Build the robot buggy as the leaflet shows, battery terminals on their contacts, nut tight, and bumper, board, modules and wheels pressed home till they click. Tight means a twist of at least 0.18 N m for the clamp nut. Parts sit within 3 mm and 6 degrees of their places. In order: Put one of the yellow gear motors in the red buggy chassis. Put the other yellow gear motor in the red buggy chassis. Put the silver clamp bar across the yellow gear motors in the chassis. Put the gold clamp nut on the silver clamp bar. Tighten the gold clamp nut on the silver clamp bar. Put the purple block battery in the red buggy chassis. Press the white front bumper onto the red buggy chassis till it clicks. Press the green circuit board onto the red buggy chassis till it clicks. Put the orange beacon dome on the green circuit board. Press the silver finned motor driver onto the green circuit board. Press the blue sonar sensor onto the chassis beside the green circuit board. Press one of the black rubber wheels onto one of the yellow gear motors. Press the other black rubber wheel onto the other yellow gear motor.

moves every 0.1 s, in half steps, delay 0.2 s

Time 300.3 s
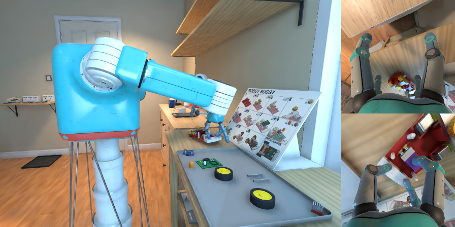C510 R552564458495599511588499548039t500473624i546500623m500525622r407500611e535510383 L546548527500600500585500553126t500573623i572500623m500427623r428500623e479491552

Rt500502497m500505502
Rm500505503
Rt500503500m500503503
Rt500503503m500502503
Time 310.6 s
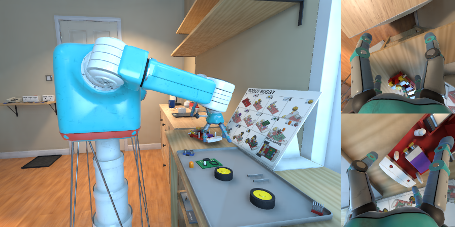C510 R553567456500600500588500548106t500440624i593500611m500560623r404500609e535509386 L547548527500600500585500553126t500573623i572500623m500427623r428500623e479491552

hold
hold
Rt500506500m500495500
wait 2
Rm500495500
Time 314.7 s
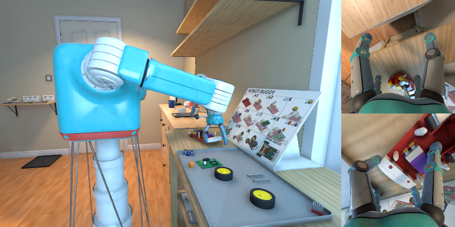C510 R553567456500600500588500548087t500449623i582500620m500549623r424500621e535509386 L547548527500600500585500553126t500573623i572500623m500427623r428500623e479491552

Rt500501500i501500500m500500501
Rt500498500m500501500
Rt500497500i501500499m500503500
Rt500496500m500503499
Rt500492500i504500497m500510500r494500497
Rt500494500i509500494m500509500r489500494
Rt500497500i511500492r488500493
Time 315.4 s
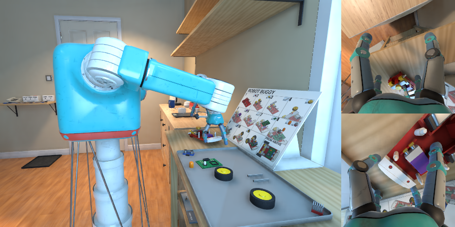C510 R553567456500600500588500548094t500445623i582500619m500552623r424500621e535509386 L547548527500600500585500553126t500573623i572500623m500427623r428500623e479491552

Ri510500493m500502500r489500493
Ri507500494r490500493
hold
Rt500499500r494500495
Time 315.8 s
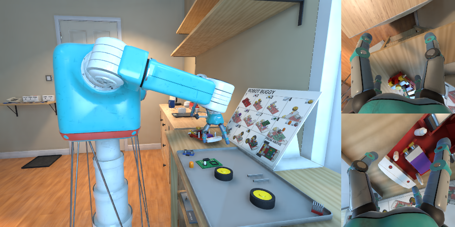C510 R553567456500600500588500548106t500441624i593500611m500560623r411500614e535509386 L547548527500600500585500553126t500573623i572500623m500427623r428500623e479491552

Ri503500497
hold
hold
R498492499
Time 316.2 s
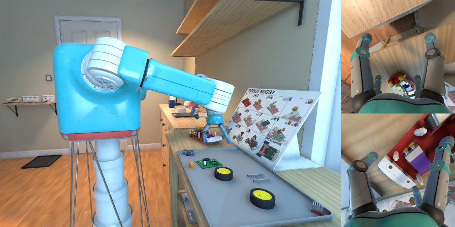C510 R553567456500600500588500548107t500440624i593500611m500560623r405500609e535509386 L547548527500600500585500553126t500573623i572500623m500427623r428500623e479491552

R498486499
R498478499
R498474499
R498470499
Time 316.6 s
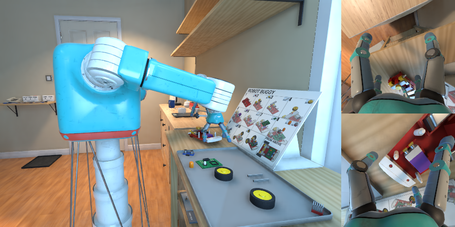C510 R553565456500600500588500548107t500440624i593500611m500560623r404500609e535508386 L547548527500600500585500553126t500573623i572500623m500427623r428500623e479491552

R500468500
R500470500
R499476497
R499482497
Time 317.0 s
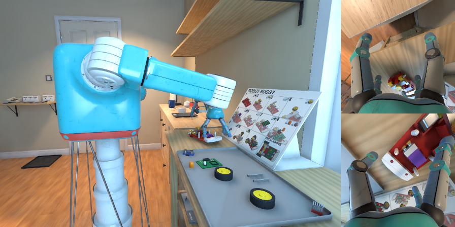C510 R553559456500600501588499548107t500440624i593500611m500560623r404500608e536505386 L547548527500600500585500553126t500573623i572500623m500427623r428500623e479491552

R498488499
hold
hold
hold
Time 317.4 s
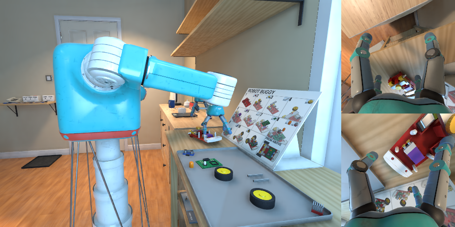C510 R553557456500600500588500548107t500440624i593500611m500560623r404500608e536504385 L547548527500600500585500553126t500573623i572500623m500427623r428500623e479491552

R495494493500494500500t500508500i503500497m500492500
R492494485500488500500t500512500m500488500
R490494475500480500500
R485494466500474500500t500507500m500489500
R484496461499470502500m500488500
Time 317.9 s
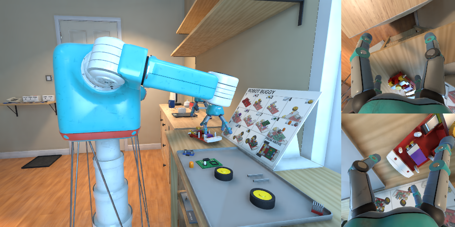C510 R551556453500600501583500556088t500450624i593500611m500551623r404500608e537504382 L547548527500600500585500553126t500573623i572500623m500427623r428500623e479491552

R484494456499466502500t500503500i503500497m500488500
R482492455500466500500t500505500m500488500e509494453
R482492455500466500500t500507500m500488500
R484494456500464500500t500510500m500488500
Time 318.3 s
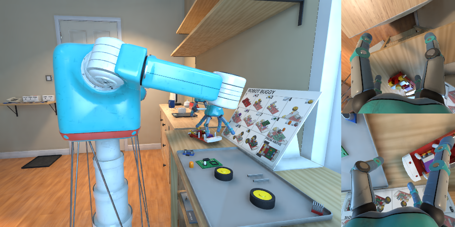C510 R548555444500600500567500574071t500454624i593500611m500538623r404500608e539504372 L547548527500600500585500553126t500573623i572500623m500427623r428500623e479491552

R483494458500464500500t500512500m500487500
R481498457500466500500t500513500m500487500
R480502455500466500500t500513500m500488500
R481506453499466502500t500514499m500494499
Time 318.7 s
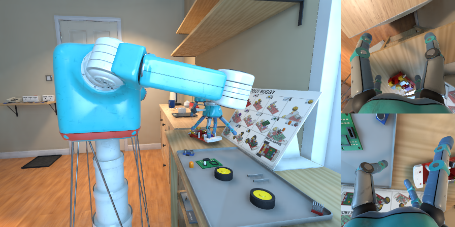C510 R544555434500600501544499590044t500467624i593500612m500525624r404500608e540504362 L547548527500600500585500553126t500573623i572500623m500427623r428500623e479491552

R483508454499466502500t500509499
R483508454500466500500t500508497i502500498m500487495r501500501
R483508454500464500500t500503500i503500497m500498500r499500500
R481508453500464500500t500504499m500494498r500500501
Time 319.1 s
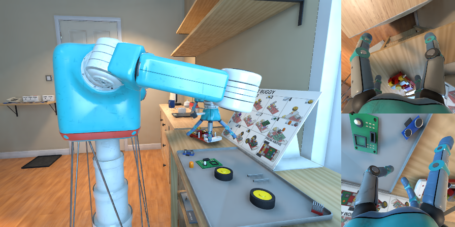C510 R540557424499600501519500598024t500480623i593500612m500517622r404500609e539504352 L547549527500600500585500553126t500573623i572500623m500427623r428500623e479491552

R479508452498466499500t500511495i501500499m500487493r504500504
R479508452498466499500t500499500i504500496m500501500r501500500
R481508453500466500500t500504498i503500498m500494497r501500501
R484508459500470500500t500496504i502500498m500510505r498500498
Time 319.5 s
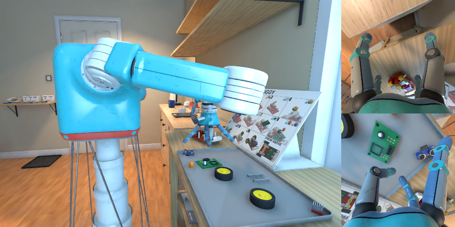C510 R536559414500600500492500600005t500488620i591500613m500506618r406500611e537504342 L547548527500600500585500553126t500573623i572500623m500427623r428500623e479491552

R487506467500476500500i502500498
R489502477500482500500i503500497
R493500483500488500500r498500498
hold
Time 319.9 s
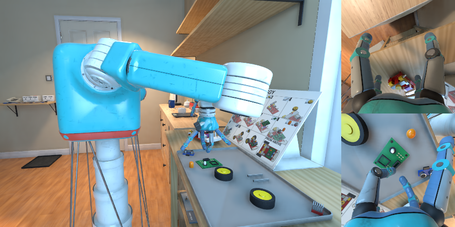C510 R533561407500600500473500596017t500484623i594500611m500515623r406500610e534503334 L547549527500600500585500553126t500573623i572500623m500427623r428500623e479491552

hold
hold
hold
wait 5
R498500499
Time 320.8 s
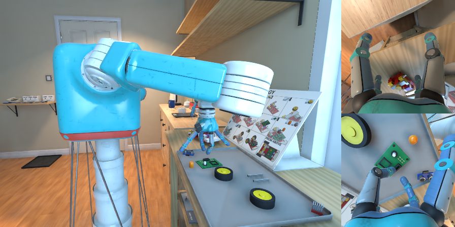C510 R533562405500600500471500596019t500484624i596500609m500516623r405500610e534503333 L547549527500600500585500553126t500573623i572500623m500427623r428500623e479491552

R498502499
R498506499
R500510500
R500512500
R497512501
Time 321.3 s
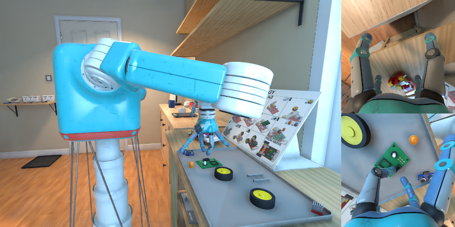C510 R533563405500600500471500596019t500484624i596500609m500516623r405500610e534504333 L547549527500600500585500553126t500573623i572500623m500427623r428500623e479491552

R497514501
R498514499
R499512497
R499508497
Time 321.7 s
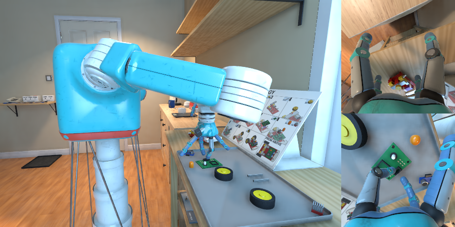C510 R533567406500600500471500596019t500484624i596500609m500516623r405500610e533506334 L547549527500600500585500553126t500573623i572500623m500427623r428500623e479491552

R498504499
R497502501
hold
Rt500499500
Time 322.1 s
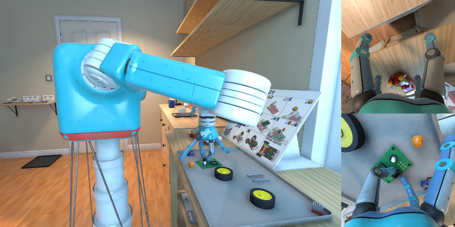C510 R533569405500600500471500596019t500484623i596500609m500516623r405500610e533507334 L547549527500600500585500553126t500573623i572500623m500427623r428500623e479491552

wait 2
Rt500505500m500495500r499500499
hold
Rt500505500m500495500
Rt500505500m500495500r498500498
Rt500505500m500499500
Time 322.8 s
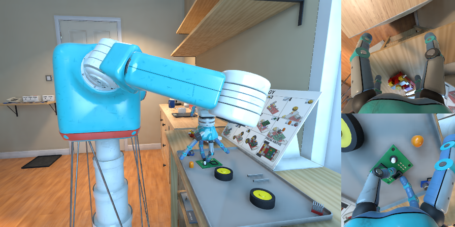C510 R533569405500600500471500596012t500488623i596500609m500513623r406500610e533507334 L547549527500600500585500553126t500573623i572500623m500427623r428500623e479491552

Rt500505500
Rt500506497m500490495r498500498
Rt500514490i497500503m500474483r501500500
Rt500522482i495500504m500463470r503500502
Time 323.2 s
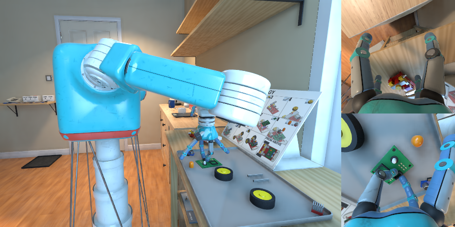C510 R533569405500600500471500596009t500491624i596500609m500514624r406500611e533507334 L547549527500600500585500553126t500573623i572500623m500427623r428500623e479491552

Rt500524481m500463467r505500504
Ri495500504r504500503
Rt500522483i495500504m500463467r503500502
Ri495500504m500470473r502500501
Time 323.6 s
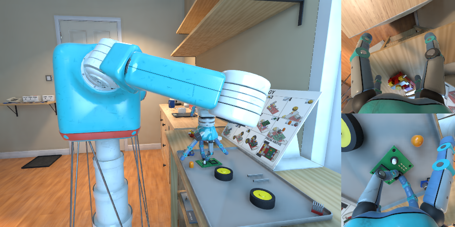C510 R533569406500600500471500596002t500495620i591500612m500510623r412500615e533507334 L547549527500600500585500553126t500573623i572500623m500427623r428500623e479491552

R499500497i494500504m500469472 L498496499
R499498497i494500504r499500499
R499492497i494500504
R499486497i494500503r497500498
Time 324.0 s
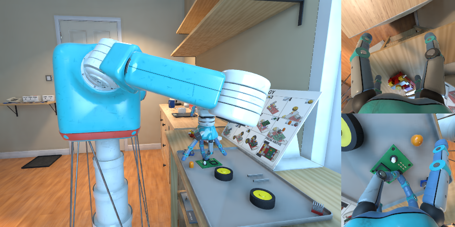C510 R533569406500600500471500596000t500495620i586500616m500507621r418500619e533507334 L547549527500600500585500553126t500573623i572500623m500427623r428500623e479491552

R500482500
R498482499
R498480499i497500502
R500478500i496500502
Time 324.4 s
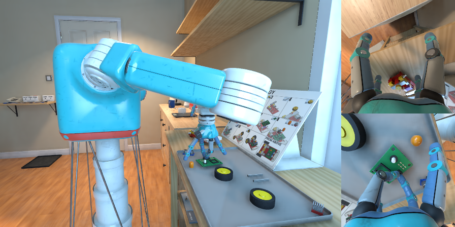C510 R533567405500600500471500596000t500495620i579500620m500506621r419500620e533506333 L547549527500600500585500553126t500573623i572500623m500427623r428500623e479491552

R499480502
R497484501i499500500
R498486499i499500500
R498488499
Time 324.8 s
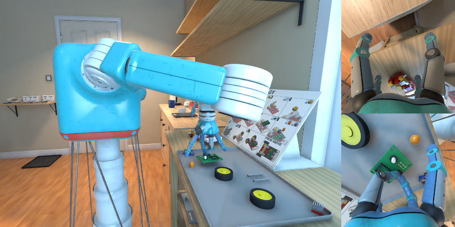C510 R533563406500600500471500596000t500495620i576500622m500506621r418500620e534504333 L547549527500600500585500553126t500573623i572500623m500427623r428500623e479491552

hold
hold
hold
hold
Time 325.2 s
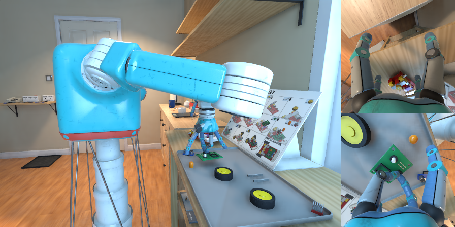C510 R533562405500600500471500596000t500495620i575500622m500506621r418500619e534503333 L547549527500600500585500553126t500573623i572500623m500427623r428500623e479491552

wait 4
R500494504500504500500
R502490510500510500500
R502486514500518500500
R502484519500522500500
R503484521500526500500e509492522
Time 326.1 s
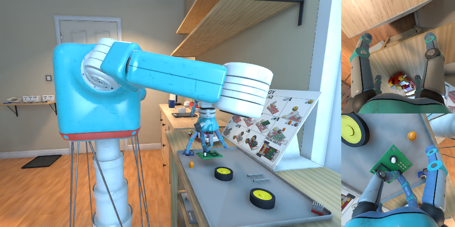C510 R533561407500600500478500598000t500495620i575500622m500506621r418500619e535503335 L547549527500600500585500553126t500573623i572500623m500427623r428500623e479491552

R505482522500528500500
R506480525500530500500
R504480524500530500500
R504482524500530500500
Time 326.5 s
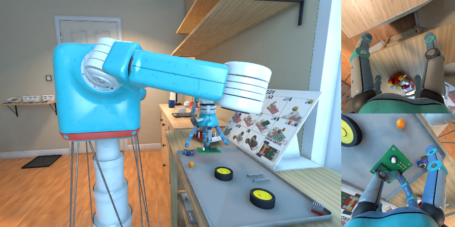C510 R535558413499600500500500600000t500495620i575500622m500506621r418500619e537502340 L547549527500600500585500553126t500573623i572500623m500427623r428500623e479491552

R506482525500530500500
R504482524500530500500
R503482526501530498500
R503488526501532498500
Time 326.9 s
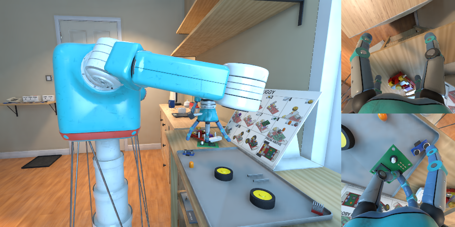C510 R536554418499600500523500597000t500495620i575500622m500506621r417500619e538502346 L547548527500600500585500553126t500573623i572500623m500427623r428500623e479491552

R504494524500534500500
R506496523500536500500
R506496523500536500500
R505496522500536500500
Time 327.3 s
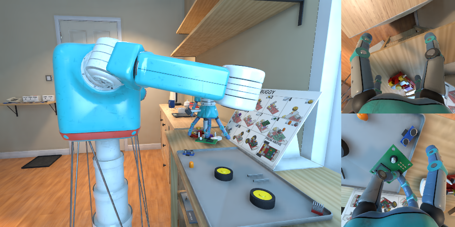C510 R538553424500600500547500588000t500495620i575500622m500506621r417500619e539503352 L547548527500600500585500553126t500573623i572500623m500427623r428500623e479491552

R504496524500536500500
R506494525501536498500
R506494525501534498500
R505496522500534500500
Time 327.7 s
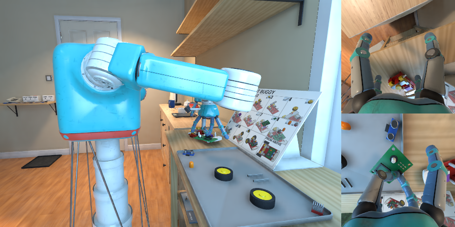C510 R539553429500600500570500572000t500495620i575500622m500506621r417500619e540504357 L547548527500600500585500553126t500573623i572500623m500427623r428500623e479491552

R504496524500536500500
R506496525500536500500
R506496523500536500500
R505496522500536500500
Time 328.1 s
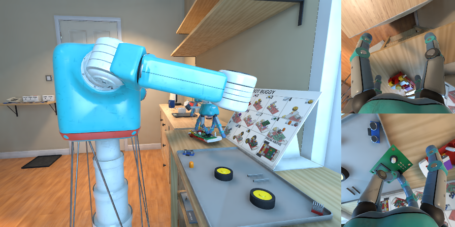C510 R541552435500600500586500550000t500495620i575500622m500506621r417500619e540505363 L547548527500600500585500553126t500573623i572500623m500427623r428500623e479491552

R505494522501536498500
R506496525501534498500
R506496523500536500500
R505496522500536500500
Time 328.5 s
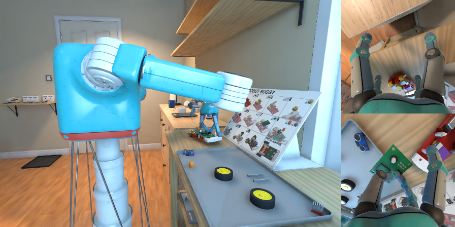C510 R542552440500600500597500525000t500495620i575500622m500506621r417500619e539505368 L547548527500600500585500553126t500573623i572500623m500427623r428500623e479491552

R504494524500536500500
R503494526500536500500
R506496525501534498500e499494524
R506496523501536498500
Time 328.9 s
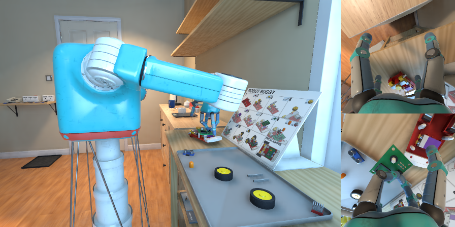C510 R544552446500600500600500497000t500495620i575500622m500506621r417500619e538506374 L547548527500600500585500553126t500573623i572500623m500427623r428500623e479491552

R506494523500536500500
R505496522500536500500
R501498521501536498500
R504498520501536498500
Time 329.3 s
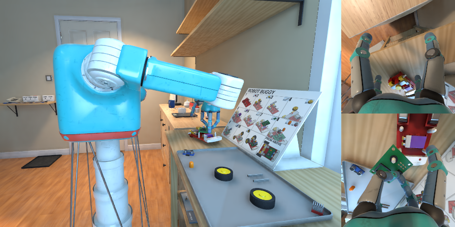C510 R546551451500600500595500470000t500495620i575500622m500506621r417500619e538505379 L547548527500600500585500553126t500573623i572500623m500427623r428500623e479491552

R503498521498534499500
R503498521498534499500
R503498521501536498500
R506500521501536498500
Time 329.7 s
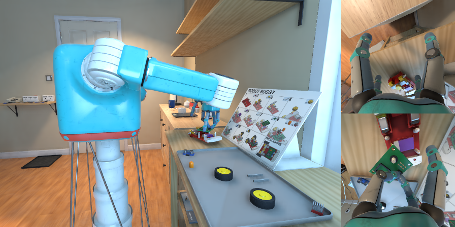C510 R547552456501600499584499445000t500495620i575500622m500506621r417500619e536505385 L547548527500600500585500553126t500573623i572500623m500427623r428500623e479491552

R506500521498536499500
R503498521498536499500
R503498521499536497500
R502500519501534498500
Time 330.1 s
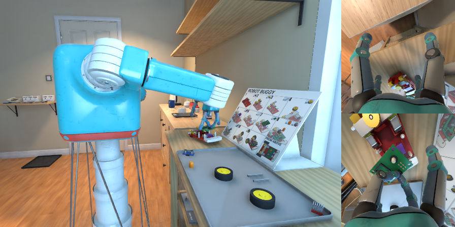C510 R548552460501600498565498424000t500495620i575500622m500506621r417500619e534506390 L547548527500600500585500553126t500573623i572500623m500427623r428500623e479491552

R503502517500530500500
R501510512500518500500
R498514504
R496514498
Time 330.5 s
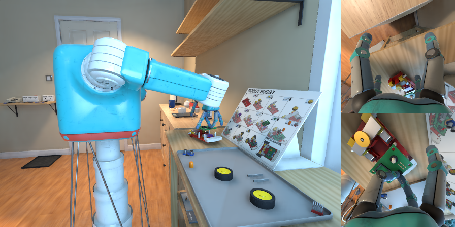C510 R549554464501600498547498412000t500495620i575500622m500506621r417500619e532506395 L547548527500600500585500553126t500573623i572500623m500427623r428500623e479491552

R498508499
hold
hold
hold
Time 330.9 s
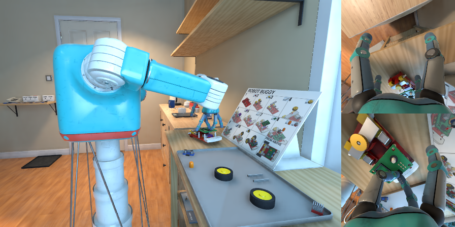C510 R549556464501600498548498412000t500495620i575500622m500506621r417500619e532507395 L547548527500600500585500553126t500573623i572500623m500427623r428500623e479491552

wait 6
R499498497
hold
R499500497
R496502498
R497502496
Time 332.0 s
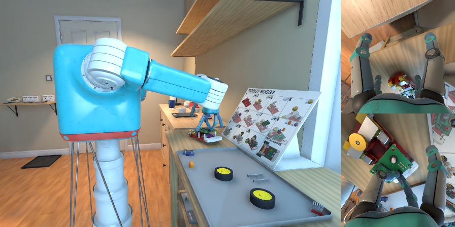C510 R549556464501600498548498412000t500495620i575500622m500506621r417500619e532508394 L547548527500600500585500553126t500573623i572500623m500427623r428500623e479491552

R499502497
hold
R497500501498500499500
hold
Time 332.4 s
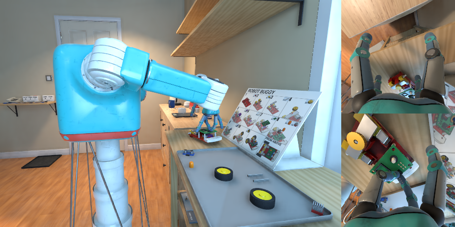C510 R549557463501600498547498412000t500495620i575500622m500506621r417500619e532508394 L547548527500600500585500553126t500573623i572500623m500427623r428500623e479491552

R498496499
hold
hold
hold
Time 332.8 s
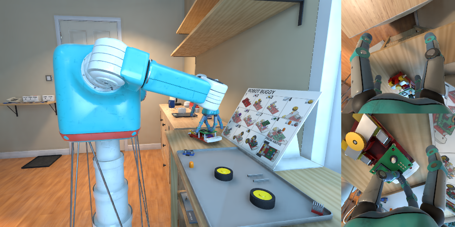C510 R549558463501600497547497412000t500495620i575500622m500506621r417500619e532508394 L547548527500600500585500553126t500573623i572500623m500427623r428500623e479491552

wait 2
R498498499
R496498498
R496500498501500498500
R497500501e502496496
R497500501
hold
R498502499
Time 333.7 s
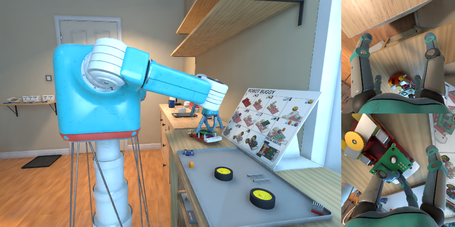C510 R549558463502600497547497412000t500495620i575500622m500506621r417500619e532508394 L547548527500600500585500553126t500573623i572500623m500427623r428500623e479491552

R498502499
hold
R498500499
hold
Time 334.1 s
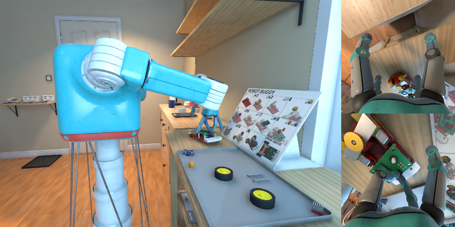C510 R549559463502600497547497412000t500495620i575500622m500506621r417500619e532508394 L547548527500600500585500553126t500573623i572500623m500427623r428500623e479491552

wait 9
R498498499
hold
R498500499
R498502499
R498502499
